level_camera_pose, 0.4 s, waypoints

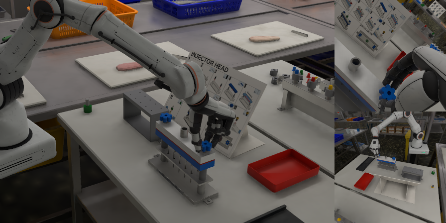R 145 764 1268, 0 100 1, 70 0 72, 31, tips 22 38 177, 34 90 179, 8 92 178, -14 61 80, -31 60 72. Base. Camera 1811, 2 46 89, 100 -4 0
R536691567500600501570500572031t500500500i500500500m500500500r500500500l500500500 B500500500

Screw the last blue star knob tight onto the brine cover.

R536691567500600501588499548017t501515497i498490498m500494498l501499501
